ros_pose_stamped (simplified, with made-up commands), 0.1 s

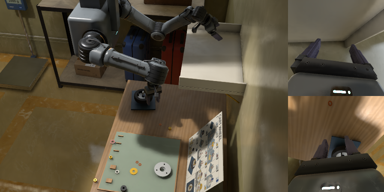R 318 -49 110, 0 0 -100, -84 -54 0, 54. L 662 243 462, 59 38 -71, -22 93 31, 94. Base. Camera 529 -1406 1459, -14 71 -69, 98 18 -2
right_pose: {position: {x: 0.3183, y: -0.0488, z: 0.1103}, orientation: {x: -0.878, y: 0.479, z: -0.001, w: 0.001}}
right_gripper: {position: 0.0543}
left_pose: {position: {x: 0.6623, y: 0.2433, z: 0.4621}, orientation: {x: -0.050, y: 0.923, z: 0.187, w: 0.332}}
left_gripper: {position: 0.0940}
base: {forward: 0.0000, left: 0.0000, turn_left: 0.000}

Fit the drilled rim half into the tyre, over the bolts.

right_pose: {position: {x: 0.3338, y: -0.0993, z: 0.1062}, orientation: {x: -0.893, y: 0.450, z: -0.001, w: 0.001}}
left_pose: {position: {x: 0.6625, y: 0.2435, z: 0.4622}, orientation: {x: -0.050, y: 0.923, z: 0.187, w: 0.332}}
base: {forward: 0.0000, left: 0.0001, turn_left: 0.000}
